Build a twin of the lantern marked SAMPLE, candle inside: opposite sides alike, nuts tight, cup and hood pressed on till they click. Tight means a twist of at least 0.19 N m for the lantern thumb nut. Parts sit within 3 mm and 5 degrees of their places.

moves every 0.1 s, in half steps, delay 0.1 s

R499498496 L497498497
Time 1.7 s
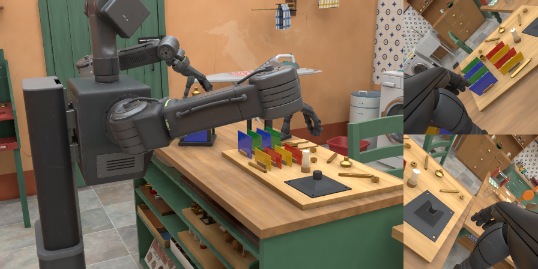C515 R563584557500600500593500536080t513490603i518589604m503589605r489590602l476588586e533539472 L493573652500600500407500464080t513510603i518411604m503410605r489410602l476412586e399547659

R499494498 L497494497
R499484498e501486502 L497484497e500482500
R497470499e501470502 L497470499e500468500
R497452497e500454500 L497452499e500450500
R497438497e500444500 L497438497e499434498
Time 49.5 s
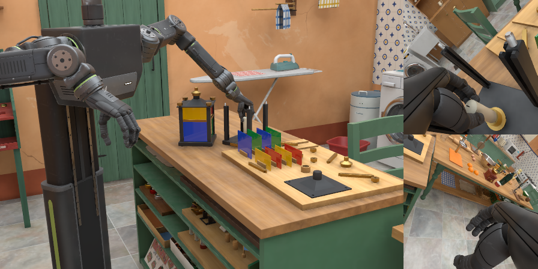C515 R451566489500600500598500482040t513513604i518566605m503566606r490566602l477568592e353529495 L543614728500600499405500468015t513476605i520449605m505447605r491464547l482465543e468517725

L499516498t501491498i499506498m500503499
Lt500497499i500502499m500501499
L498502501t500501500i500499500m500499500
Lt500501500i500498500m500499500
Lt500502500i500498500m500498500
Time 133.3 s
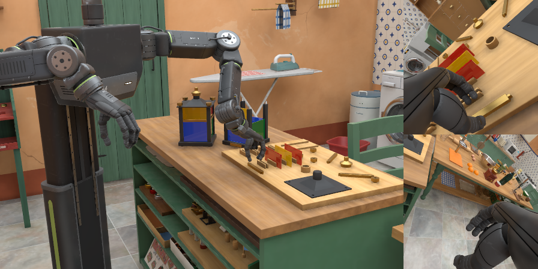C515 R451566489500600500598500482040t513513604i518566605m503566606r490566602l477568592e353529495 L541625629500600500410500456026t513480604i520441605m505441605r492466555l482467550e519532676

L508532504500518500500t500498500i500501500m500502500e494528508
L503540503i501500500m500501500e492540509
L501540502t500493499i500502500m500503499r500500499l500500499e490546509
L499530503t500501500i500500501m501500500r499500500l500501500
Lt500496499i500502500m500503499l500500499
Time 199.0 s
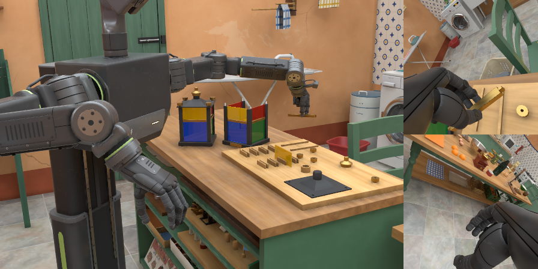C515 R477585430500600500598500482040t513513604i518566605m503566606r490566602l477568592e379548436 L592597681499600500454500411007t512470604i521451606m505450605r492465548l482466543e505547662

L421462633501514502500t504486495i497509497r500499499l500499499
L416462632501514502500
L413462629502512499500
L411466627502512499500e451512511
L410470626502512499500e463510508
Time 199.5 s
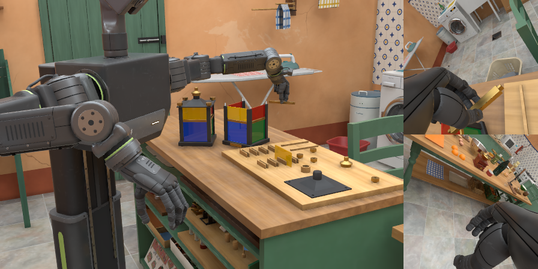C515 R477585430500600500598500482040t513513604i518566605m503566606r490566602l477568592e380548436 L577589708499600500445499416007t513471605i520451606m504451605r492465547l482465542e492549667

L409476628502512499500t501486495r499499500
L413486620502510499500
L419496606502508499500
L437510579
L460526546
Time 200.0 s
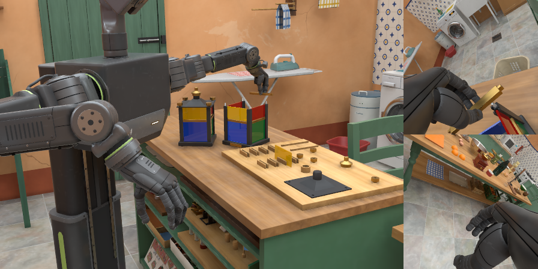C515 R477585430500600500598500482040t513513604i518566605m503566606r490566602l477568592e380548436 L559585733499600500439500421007t513471605i520451606m504451605r491464547l482465542e487550668

L481532519
hold
L497510499
hold
hold
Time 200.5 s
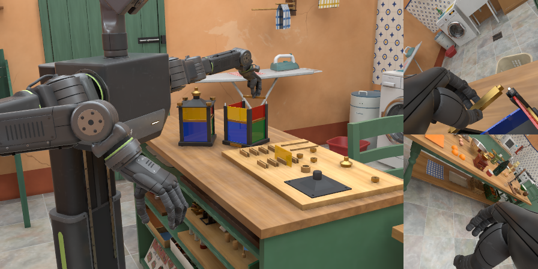C515 R477585430500600500598500482040t513513604i518566605m503566606r490566602l477568592e380548436 L554590739499600501438500422007t513471605i520451606m504451605r491464547l482465542e487551668

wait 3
L499496498
hold
hold
L497496497500506500500t500486495
L495498497500512500500
L493502498500514500500
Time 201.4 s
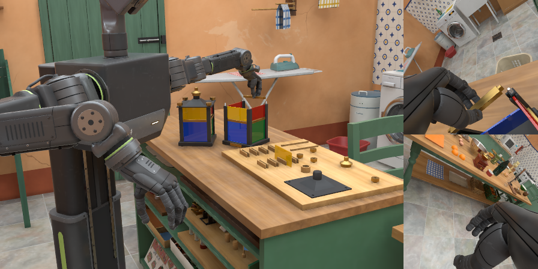C515 R477585430500600500598500482040t513513604i518566605m503566606r490566602l477568592e380548436 L555590739499600501436500423007t512471604i520451606m504451605r491464547l482465542e487552668

L494508500
L496514499500506500500
L497516499
L497512499
hold
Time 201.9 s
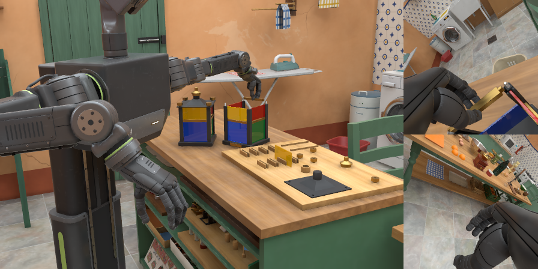C515 R477585430500600500598500482040t513513604i518566605m503566606r490566602l477568592e380548436 L554593739499600501433500426007t512471604i520451606m504450605r491464547l482465542e487553668

hold
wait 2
L499498498501496502500
L501500497503492501500
L501502497503492501500
hold
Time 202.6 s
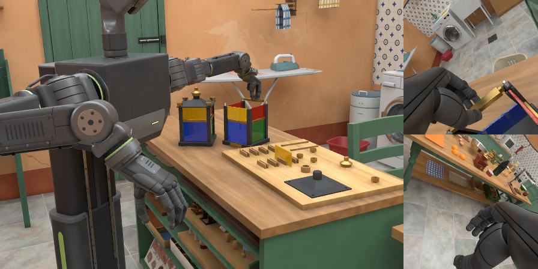C515 R477585430500600500598500482040t513513604i518566605m503566606r490566602l477568592e380548436 L554593739498600501434500425007t512471604i520451606m504450605r491464547l482465542e487553668

L499504498500496500500
L499508498
L499512498
L497512499
L497508499
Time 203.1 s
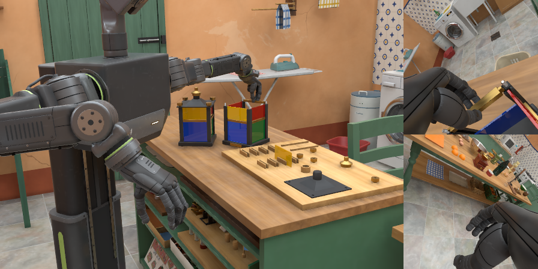C515 R477585430500600500598500482040t513513604i518566605m503566606r490566602l477568592e380548436 L554595739498600502436500423007t512471604i520451606m504450605r491464547l482465542e487553668

L497504499
hold
hold
hold
L497484499
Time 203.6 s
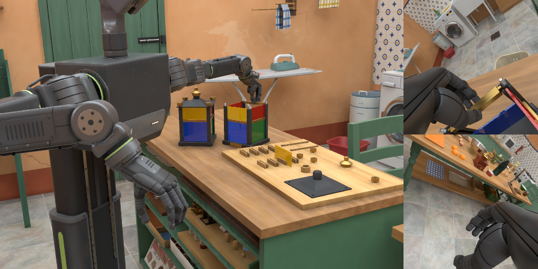C515 R477585430500600500598500482040t513513604i518566605m503566606r490566602l477568592e380548436 L554597739498600501436500423007t512471604i520451606m504451605r491464547l482465542e487554668

L497472499
L497472499
hold
L499492498
hold
